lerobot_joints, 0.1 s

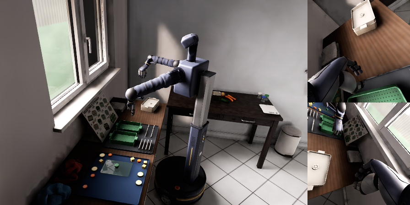R joints 72 23 -58 44 94 -77 -64, 681 -165 289, 0 0 -100, 22 98 0, 14, tips 15 32 125, 21 61 125, 4 61 126, -12 62 122, -28 63 109. L joints 59 57 -93 100 67 -47 -1, 449 255 97, -21 24 -95, -61 72 32, 20, tips 15 -29 124, 24 -64 125, 7 -64 125, -10 -40 66, -21 -39 59. Torso joints 853. Base. Camera -734 1555 1119, 53 -72 -45, -79 -61 5
{"right_j1.pos": 72.2, "right_j2.pos": 22.7, "right_j3.pos": -57.7, "right_j4.pos": 44.1, "right_j5.pos": 93.5, "right_j6.pos": -77.5, "right_j7.pos": -64.1, "right_grip.pos": 14, "right_thumb_x.pos": 15.2, "right_thumb_y.pos": 32.4, "right_thumb_z.pos": 124.5, "right_index_x.pos": 21.0, "right_index_y.pos": 60.9, "right_index_z.pos": 124.8, "right_middle_x.pos": 4.0, "right_middle_y.pos": 61.2, "right_middle_z.pos": 125.5, "right_ring_x.pos": -12.5, "right_ring_y.pos": 61.5, "right_ring_z.pos": 121.8, "right_little_x.pos": -27.6, "right_little_y.pos": 63.2, "right_little_z.pos": 109.5, "left_j1.pos": 59.1, "left_j2.pos": 56.8, "left_j3.pos": -92.8, "left_j4.pos": 100.1, "left_j5.pos": 67.1, "left_j6.pos": -47.1, "left_j7.pos": -1.0, "left_grip.pos": 21, "left_thumb_x.pos": 14.7, "left_thumb_y.pos": -29.2, "left_thumb_z.pos": 124.3, "left_index_x.pos": 23.8, "left_index_y.pos": -63.9, "left_index_z.pos": 125.1, "left_middle_x.pos": 6.5, "left_middle_y.pos": -64.5, "left_middle_z.pos": 125.0, "left_ring_x.pos": -10.0, "left_ring_y.pos": -40.1, "left_ring_z.pos": 66.1, "left_little_x.pos": -21.3, "left_little_y.pos": -39.3, "left_little_z.pos": 59.2, "t1.pos": 852.7, "forward.pos": 0.0, "left.pos": 0.0, "turn_left.pos": 0.0}

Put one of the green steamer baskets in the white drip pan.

{"right_j1.pos": 72.2, "right_j2.pos": 22.7, "right_j3.pos": -57.7, "right_j4.pos": 44.0, "right_j5.pos": 93.5, "right_j6.pos": -77.5, "right_j7.pos": -64.2, "right_grip.pos": 14, "right_thumb_x.pos": 15.1, "right_thumb_y.pos": 32.8, "right_thumb_z.pos": 124.0, "right_index_x.pos": 21.0, "right_index_y.pos": 61.0, "right_index_z.pos": 124.8, "right_middle_x.pos": 4.0, "right_middle_y.pos": 61.4, "right_middle_z.pos": 125.5, "right_ring_x.pos": -12.5, "right_ring_y.pos": 61.5, "right_ring_z.pos": 121.9, "right_little_x.pos": -27.5, "right_little_y.pos": 63.2, "right_little_z.pos": 109.5, "left_j1.pos": 58.3, "left_j2.pos": 61.5, "left_j3.pos": -93.6, "left_j4.pos": 99.0, "left_j5.pos": 74.5, "left_j6.pos": -44.8, "left_j7.pos": -17.8, "left_grip.pos": 21, "left_thumb_x.pos": 14.7, "left_thumb_y.pos": -29.3, "left_thumb_z.pos": 124.3, "left_index_x.pos": 23.7, "left_index_y.pos": -64.0, "left_index_z.pos": 125.1, "left_middle_x.pos": 6.7, "left_middle_y.pos": -64.6, "left_middle_z.pos": 124.7, "left_ring_x.pos": -10.1, "left_ring_y.pos": -40.2, "left_ring_z.pos": 66.2, "left_little_x.pos": -20.8, "left_little_y.pos": -39.2, "left_little_z.pos": 58.4, "t1.pos": 852.8, "forward.pos": 0.0, "left.pos": 0.0, "turn_left.pos": 0.0}
